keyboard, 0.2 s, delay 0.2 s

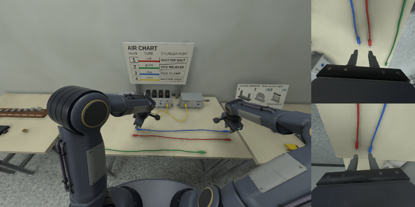R 463 566 369, 34 94 6, -17 0 99, 32. L -116 565 400, -33 94 9, -26 0 -97, 32. Base. Camera 665, 0 68 73, 100 0 0

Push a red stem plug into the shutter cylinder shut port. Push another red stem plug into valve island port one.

R> d9 f11 s9 e4 L> a9 f11 s7 q4
